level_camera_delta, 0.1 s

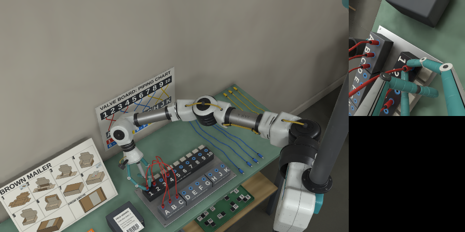R -146 1492 941, 32 88 -36, -49 48 73, 37, tips 0 53 154, 11 0 199, -11 1 198. Base. Camera 1565, -1 74 67, 100 2 0

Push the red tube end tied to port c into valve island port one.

R500503500500500500486t500500500i492500498m507500498 B500500500
